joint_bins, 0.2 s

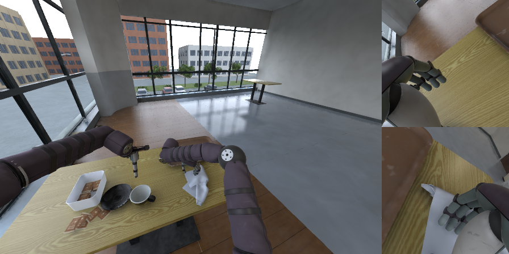R joints 11 50 35 89 -69 98 154, 641 -232 20, 0 0 -100, -27 -96 0, 45, tips 15 12 140, 21 72 141, 4 71 140, -13 72 136, -28 75 121. L joints 10 27 36 88 121 -51 -136, 634 72 176, 0 0 -100, -100 0 0, 114, tips 15 24 137, 21 -109 141, 4 -109 141, -13 -110 136, -28 -111 118. Torso joints 355. Camera 60 -31 678, 83 -30 -47, -34 -94 0

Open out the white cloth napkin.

128 128 128 128 129 127 127 100 128 128 128 128 128 128 128 128 128 128 128 128 128 128 128 128 128 128 128 128 128 128 255 128 128 128 128 128 128 128 128 128 128 128 128 128 128 128 128
